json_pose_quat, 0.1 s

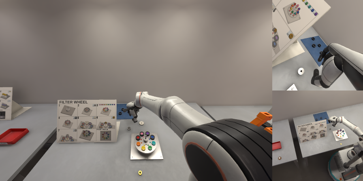R 591 174 74, -1 -2 -100, 91 41 -2, 21, tips 24 36 155, 24 97 157, 9 62 105, -14 57 94, -30 55 84. Base. Camera 32 155 629, 88 -2 -47, -3 -100 0
{"arm": {"position": [0.591, 0.174, 0.074], "rotation": [0.001, 0.541, 0.841, -0.012], "gripper": 0.021, "thumb": [0.024, 0.036, 0.155], "index": [0.024, 0.097, 0.157], "middle": [0.009, 0.062, 0.105], "ring": [-0.014, 0.057, 0.094], "little": [-0.030, 0.055, 0.084]}, "base": [0.000, 0.000, 0.000]}

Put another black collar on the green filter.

{"arm": {"position": [0.618, 0.197, 0.060], "rotation": [0.001, 0.470, 0.883, -0.003], "index": [0.023, 0.096, 0.156], "little": [-0.029, 0.056, 0.085]}}
